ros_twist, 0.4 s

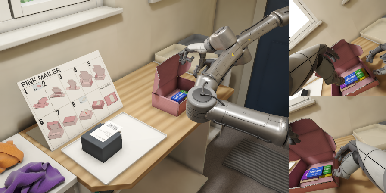R 671 -157 902, 32 70 -64, 91 -42 0, 37, tips 14 24 134, 26 77 136, 7 77 135, -11 44 71. L 675 -44 1008, 21 -3 -98, -97 6 -21, 66, tips 12 -10 134, 25 -92 136, 7 -91 135, -11 -44 71. Base. Camera 169 1100 1591, 48 -71 -52, -83 -56 0

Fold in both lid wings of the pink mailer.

right_twist: {linear: {x: -0.050, y: -0.044, z: 0.046}, angular: {x: 0.01, y: -0.05, z: -0.18}}
right_gripper: {position: 0.038}
right_thumb: {thumb_x: 0.000, thumb_y: 0.000, thumb_z: 0.000}
right_index: {index_x: 0.000, index_y: 0.000, index_z: 0.000}
right_middle: {middle_x: 0.000, middle_y: 0.000, middle_z: 0.000}
right_ring: {ring_x: 0.000, ring_y: 0.000, ring_z: 0.000}
left_twist: {linear: {x: -0.112, y: 0.052, z: -0.007}, angular: {x: -0.25, y: -0.10, z: 0.18}}
left_gripper: {position: 0.040}
left_thumb: {thumb_x: 0.004, thumb_y: -0.027, thumb_z: 0.000}
left_index: {index_x: 0.000, index_y: 0.021, index_z: 0.000}
left_middle: {middle_x: 0.000, middle_y: 0.022, middle_z: 0.000}
left_ring: {ring_x: 0.000, ring_y: 0.000, ring_z: 0.000}
cmd_vel: {linear: {x: 0.000, y: 0.000}, angular: {z: 0.000}}
